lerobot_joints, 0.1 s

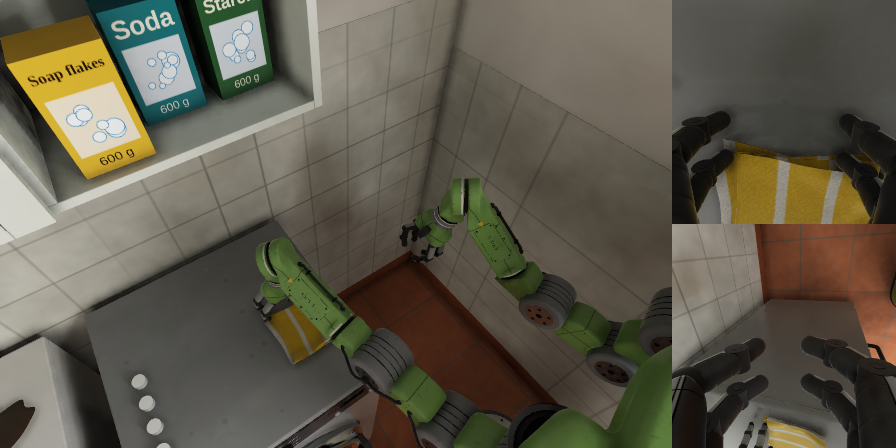R joints -16 9 80 44 123 151 -43, 580 -29 112, 28 17 -94, -96 2 -28, 28, tips 18 -22 147, 18 22 147, -18 22 147, -18 -22 147. L joints 13 44 45 18 43 -123 123, 691 331 18, 14 2 -99, 5 -100 -1, 89, tips 19 53 147, 18 -52 147, -18 -53 146, -18 55 146. Torso joints 566. Camera 158 479 1000, 53 -33 -78, -55 -83 -3
{"right_j1.pos": -16.2, "right_j2.pos": 9.3, "right_j3.pos": 79.6, "right_j4.pos": 43.8, "right_j5.pos": 123.0, "right_j6.pos": 150.8, "right_j7.pos": -43.3, "right_grip.pos": 22, "right_thumb_x.pos": 18.3, "right_thumb_y.pos": -22.4, "right_thumb_z.pos": 146.6, "right_index_x.pos": 18.4, "right_index_y.pos": 21.9, "right_index_z.pos": 146.8, "right_middle_x.pos": -18.4, "right_middle_y.pos": 22.1, "right_middle_z.pos": 146.5, "right_ring_x.pos": -18.4, "right_ring_y.pos": -22.2, "right_ring_z.pos": 146.7, "left_j1.pos": 12.6, "left_j2.pos": 43.7, "left_j3.pos": 45.0, "left_j4.pos": 18.5, "left_j5.pos": 43.1, "left_j6.pos": -122.7, "left_j7.pos": 122.9, "left_grip.pos": 71, "left_thumb_x.pos": 18.9, "left_thumb_y.pos": 52.7, "left_thumb_z.pos": 146.8, "left_index_x.pos": 18.4, "left_index_y.pos": -52.3, "left_index_z.pos": 146.7, "left_middle_x.pos": -18.4, "left_middle_y.pos": -52.6, "left_middle_z.pos": 146.4, "left_ring_x.pos": -18.4, "left_ring_y.pos": 55.4, "left_ring_z.pos": 146.4, "t1.pos": 566.3}

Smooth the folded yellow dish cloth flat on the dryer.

{"right_j1.pos": -16.2, "right_j2.pos": 9.5, "right_j3.pos": 79.5, "right_j4.pos": 43.7, "right_j5.pos": 123.0, "right_j6.pos": 150.8, "right_j7.pos": -43.3, "right_grip.pos": 23, "right_thumb_x.pos": 18.2, "right_thumb_y.pos": -22.9, "right_thumb_z.pos": 146.7, "right_index_x.pos": 18.4, "right_index_y.pos": 22.3, "right_index_z.pos": 146.8, "right_middle_x.pos": -18.4, "right_middle_y.pos": 22.6, "right_middle_z.pos": 146.5, "right_ring_x.pos": -18.4, "right_ring_y.pos": -23.0, "right_ring_z.pos": 146.8, "left_j1.pos": 12.3, "left_j2.pos": 43.4, "left_j3.pos": 45.0, "left_j4.pos": 18.8, "left_j5.pos": 42.3, "left_j6.pos": -122.4, "left_j7.pos": 122.9, "left_grip.pos": 71, "left_thumb_x.pos": 18.9, "left_thumb_y.pos": 52.9, "left_thumb_z.pos": 146.8, "left_index_x.pos": 18.4, "left_index_y.pos": -52.5, "left_index_z.pos": 146.6, "left_middle_x.pos": -18.4, "left_middle_y.pos": -52.5, "left_middle_z.pos": 146.4, "left_ring_x.pos": -18.4, "left_ring_y.pos": 55.4, "left_ring_z.pos": 146.9, "t1.pos": 566.1}
